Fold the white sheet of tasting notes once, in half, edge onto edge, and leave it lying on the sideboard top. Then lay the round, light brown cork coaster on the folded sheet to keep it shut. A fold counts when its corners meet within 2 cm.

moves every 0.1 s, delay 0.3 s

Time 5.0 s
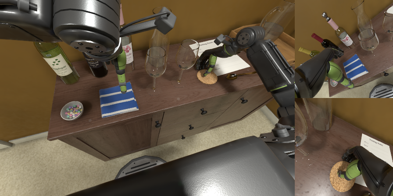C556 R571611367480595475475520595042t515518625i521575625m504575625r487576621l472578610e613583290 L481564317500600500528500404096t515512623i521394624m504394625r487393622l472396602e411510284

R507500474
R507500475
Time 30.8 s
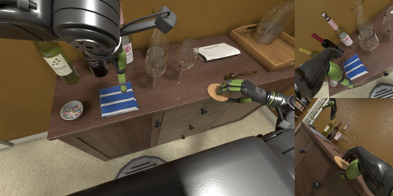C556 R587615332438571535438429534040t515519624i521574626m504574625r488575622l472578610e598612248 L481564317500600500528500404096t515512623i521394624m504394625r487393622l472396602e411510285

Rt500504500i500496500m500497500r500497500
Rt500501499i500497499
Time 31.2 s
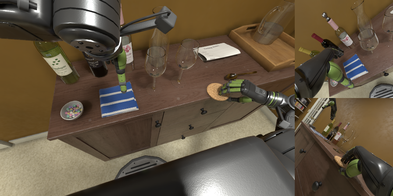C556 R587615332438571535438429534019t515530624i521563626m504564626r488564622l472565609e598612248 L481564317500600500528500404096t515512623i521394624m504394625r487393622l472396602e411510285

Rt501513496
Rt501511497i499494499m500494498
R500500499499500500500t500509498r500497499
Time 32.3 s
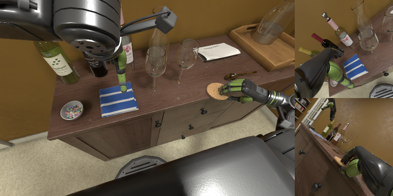C556 R587613332438570535439428534011t515534623i520560625m504561625r487557621l472559609e598612248 L481564317500600500528500404096t515512623i521394624m504394625r487393622l472396602e411510285

R497482504500502499500t500507498i500493498m500496499r500498499l500497500
R498476506499504499500t500507498i500493498r500499500
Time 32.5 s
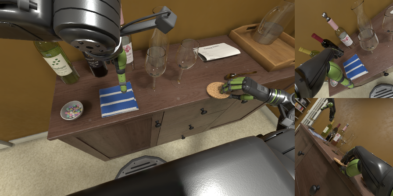C556 R586610333438570535439429534006t515537623i521558625m504559624r488557621l473558609e598612248 L481564317500600500528500404096t515512623i521394624m504394625r487393622l472396602e411510285

R499470508499506499500l500498500
R500469514500508500500t501508497m500498499
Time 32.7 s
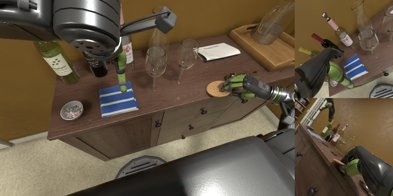C556 R585606334439571536439429535004t515538623i521556624m504557624r488556621l472557609e599611249 L481564317500600500528500404096t515512623i521394624m504394625r487393622l472396602e411510285

R501474521500510500500m500498499r500499500l500499500
R503481530500511500500l500499500
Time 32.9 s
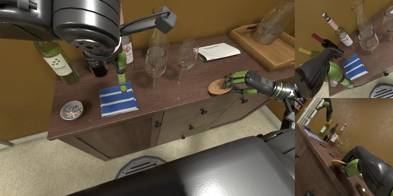C556 R586600336441572538440430539002t515538623i521555624m504556624r488556621l472555609e601610250 L481564317500600500528500404096t515512623i521394624m504394625r487393622l472396602e411510285

R505488537500512500500
R507494544501514500500i500494498r500499499
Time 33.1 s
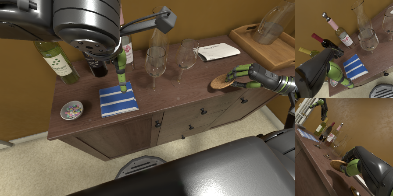C556 R586594341444572542443430543002t515539623i521555624m504556624r488556621l472555609e602609252 L481564317500600500528500404096t515512623i521394624m504394625r487393622l472396602e411510285

R508498549501515500500
R508500551501515500500t500507498e502494525
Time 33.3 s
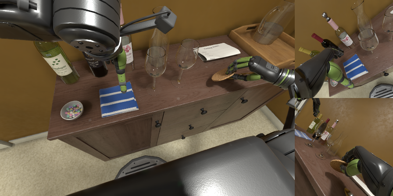C556 R588592349448572546447430548002t515539623i521555624m504556624r488556621l472554609e603608256 L481564317500600500528500404096t515512623i521394624m504394625r487393622l472396602e411510285

R508500552501515500500
R508501551501515500500
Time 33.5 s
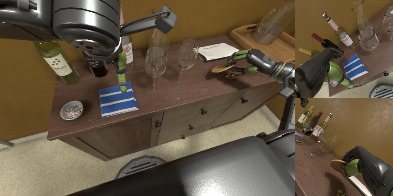C556 R590592359453571551452430553002t515538623i521555625m504556624r488555621l472554609e604607262 L481564317500600500528500404096t515512623i521394624m504394625r487393622l472396602e411510285

R508501551501515500500
R509500552501516500500t500508498i499494498m500498500l500499500
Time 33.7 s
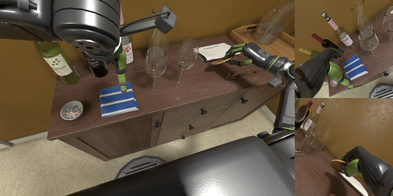C556 R592592371458571556459430558002t515538623i522555625m504556624r488555621l472554609e604606267 L481564317500600500528500404096t515512623i521394624m504394625r487393622l472396602e411510285

R509500552501516499500
R508500552501515499500
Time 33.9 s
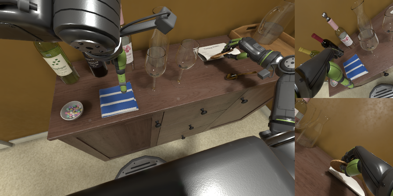C556 R594592382464571561465430562002t515538623i522555625m504556624r488555621l472554609e604604274 L481564317500600500528500404096t515512623i521394624m504394625r487393622l472396602e411510284

R507500547501514500500t500509497i499493498m501497499l501499500
R504499529501509500500i499492498
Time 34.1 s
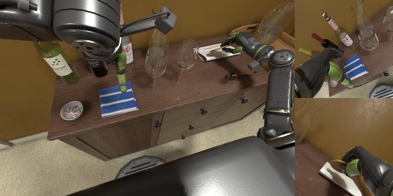C556 R597593394472571564472430566002t515538623i521555625m504555624r488555621l472554609e602602281 L481564317500600500528500404096t515512623i521394624m504394625r487393622l472396602e411510284

R501499510
hold
